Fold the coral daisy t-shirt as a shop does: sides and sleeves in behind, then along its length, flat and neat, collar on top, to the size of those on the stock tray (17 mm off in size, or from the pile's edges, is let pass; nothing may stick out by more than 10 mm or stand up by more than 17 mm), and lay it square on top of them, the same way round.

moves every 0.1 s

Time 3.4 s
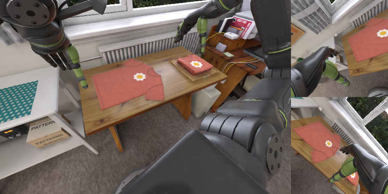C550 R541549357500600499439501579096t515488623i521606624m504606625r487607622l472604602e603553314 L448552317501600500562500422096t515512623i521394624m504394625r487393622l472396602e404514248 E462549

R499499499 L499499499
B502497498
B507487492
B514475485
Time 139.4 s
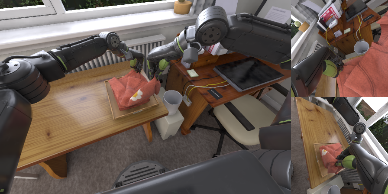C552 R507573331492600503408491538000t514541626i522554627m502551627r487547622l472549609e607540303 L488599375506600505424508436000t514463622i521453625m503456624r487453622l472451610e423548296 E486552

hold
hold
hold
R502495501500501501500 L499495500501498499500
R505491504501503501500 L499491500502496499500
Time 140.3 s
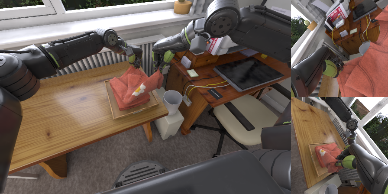C552 R511567335489599506411487544000t514541626i522554627m502551627r487547622l472549609e609540301 L487592376509599511432514428000t515463622i521453625m503456624r487453622l472451610e420543295 E486552

R508485508501504502500 L495484500503493498500
R509484509501504502500 L493481501503492498500
R509483511502505502500 L492480501503491498500e494482494
R508482511502505502500 L492480500503491498500e495481494
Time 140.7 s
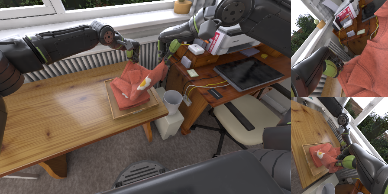C552 R515560340486599509415484550000t514541626i522554627m502551627r487547622l472549609e611539299 L484584377510598516442519421000t515463622i521453625m503456624r487453622l472451610e417536293 E486552

R508482511502505502500 L491479499503491497500e494481493
R508481512503506503500 L491477500504490497500
R507482512502506503500 L490477499504490498500
R506482512502506503500 L489476498504490498500
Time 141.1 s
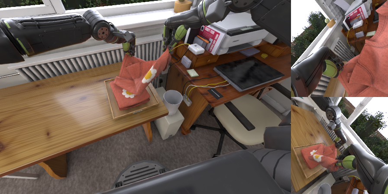C552 R518552346483598513420478556000t514542626i522554627m502551627r487547622l472549609e612538298 L480574378512597523455526415000t515463622i521453625m503456624r487453622l472451610e414527289 E486552

R505482513503506502500 L486475497503491498500
R504481514503506502500 L484472496503491499500
R503481513502506503500 L481471495504491500500
R502482513502507504500e498493500 L478471493504492499500e490480485
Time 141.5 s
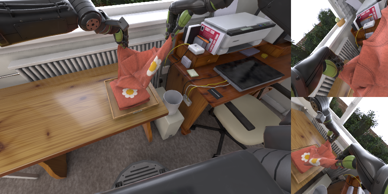C552 R520545353480596518427473562000t514542626i522554627m502551627r487547622l472549609e611536299 L473562376510595530467531411000t515463622i521453625m503456624r487453622l472451610e410519284 E486552

R501483513503507503500 L475471492503491499500
R500483513503507503500 L473469491503491499500
R498484513503507503500 L472470490504491499500
R496484513503507503500 L471471490504491499500
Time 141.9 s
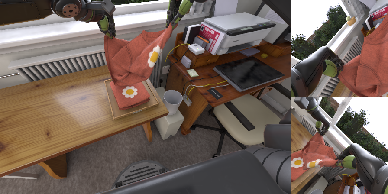C552 R520538360478594524435467568000t514542626i522554627m502551627r487547622l472549609e609533300 L461549373507593536480537409000t515463622i521453625m503456624r487453622l472451610e404512276 E486552

R494484513503507503500 L471472490503491500500
R493485513503507502500 L471473491503491500500e490488482
R493486513504507502500 L472476492504491499500e491489483
R493486513504508502500 L473478492504491499500
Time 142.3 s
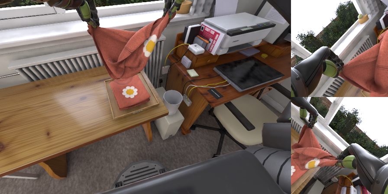C552 R517532367477592531444461573000t514542626i522554627m502551627r487547622l472549609e605530303 L449539369503591541493541409000t515463622i521453625m503456624r487453622l472451610e399507268 E486552

R492487513504508502500 L474480493503492500500
R491487514504507501500 L474481495503493500500
R490488514504507501500 L475482496503494500500
R490488514504508502500 L476482496504495501500
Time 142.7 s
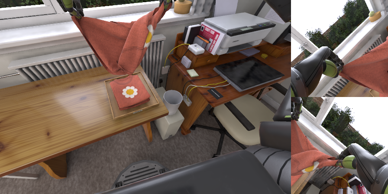C552 R513527373479590538453456577000t514542626i522554627m502551627r487547622l472549609e600527307 L438531368499589546502546411000t514463622i521452625m503456624r487453622l472451610e395506262 E486552

R490488513504507502500 L476483497504495501500e495496490
R490489512504507502500 L477485498503495500500
R489490513503507502500 L477485499503494500500
R488491513503506501500 L478487499503495501500
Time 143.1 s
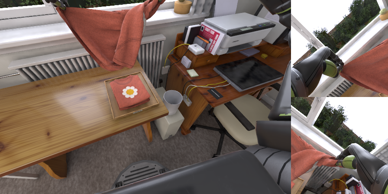C552 R508522380480587545463451579000t513542626i522554627m502551627r487547622l472549609e593524310 L428525368494587550509550414000t514462622i522452625m503455624r487453622l472451610e393505258 E486552

R489491512503506501500 L478488500503495501500
R489491511503506501500e485491505 L478489500503495500500
R489492510503506501500 L480490500503496500500
R489493510503506501500 L482490500503496501500
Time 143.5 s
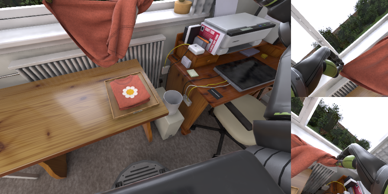C552 R503519385483585550470448580000t513542626i522554627m502552627r487547622l472549609e586520313 L419520368491584553514554417000t514462621i522452625m503455625r487453622l472451610e391506256 E486552

R489494510503505502500 L483491500502496501500
R489495509503504502500 L484493500502496500500e500498497
R490495508502504501500 L485494500502496500500
R491495507502504500500 L487494500502497500500
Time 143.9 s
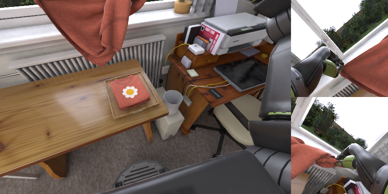C552 R498517390485583553476444580000t513542626i522554627m502552627r487547622l472549609e580519315 L412518369487583555519556419000t514462621i522452625m503455625r487453622l472451610e390505254 E486552

R492496506502504501500 L488495501502497500500
R493497505502503501500 L490496500
L495498499501499501500
L499498499
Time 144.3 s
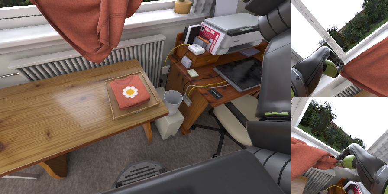C552 R496517392486582556479443579000t513542626i522554627m502552627r487547622l472549609e576518316 L408517369486582556520558421000t514462621i522452625m503455625r487453622l472451610e390506254 E486552

hold
hold
hold
hold
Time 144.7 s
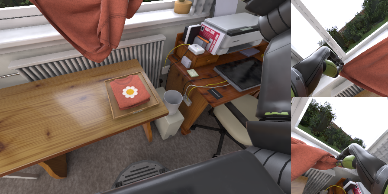C552 R496516392486582556479442579000t513542626i522554627m502552627r487547622l472549609e575518316 L408516369485582556520558421000t514461621i522452625m503455625r487453622l472451610e390506254 E486552

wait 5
E502496
E514477
E532448
E547424
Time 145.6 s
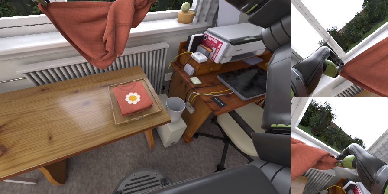C547 R504518391489582556483442580000t513542626i522554627m502552627r487547622l472549609e580520311 L416518373488582557516558420000t514461621i522452625m503455625r487453622l472451610e391508258 E489547

E551418
E540435
R500499499
hold
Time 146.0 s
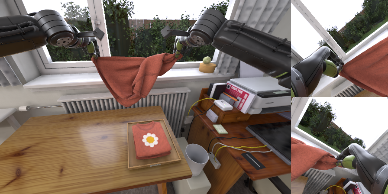C530 R534525384499582558499442582000t513542626i522554627m502552627r487547622l472549609e594527292 L444525383499582558501558418000t514461621i522452625m503455625r487453622l472451610e398515275 E499530

Lt506470484
hold
hold
hold
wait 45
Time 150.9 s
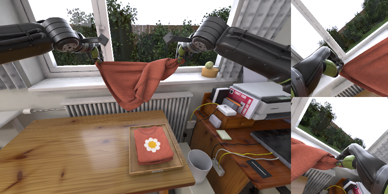C529 R536526384500582558499442582000t513542626i522554627m502552627r487547622l472549609e594527291 L445525384500582558500558418000t515460621i522451625m503454625r487453622l472451610e399515276 E500529

hold
hold
hold
hold
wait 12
